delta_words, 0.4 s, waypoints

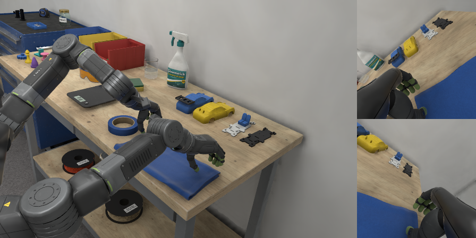R 122 552 755, 24 96 16, 81 -29 51, 41, tips 15 19 124, 21 74 125, 4 75 125, -13 74 122, -27 77 109. L -58 549 932, 5 100 6, -68 8 -73, 40, tips 15 -19 124, 21 -75 126, 4 -74 125, -12 -75 122, -28 -77 109. Camera 595, 4 47 88, 100 -8 0

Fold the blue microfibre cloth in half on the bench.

R right 0 close 1t500500500i500500500m501501500r500500500l500500500 L right 5 up 4 away 4 tipaway 7 tipright 6t500501500i500500500m500499500r500500500l500501500
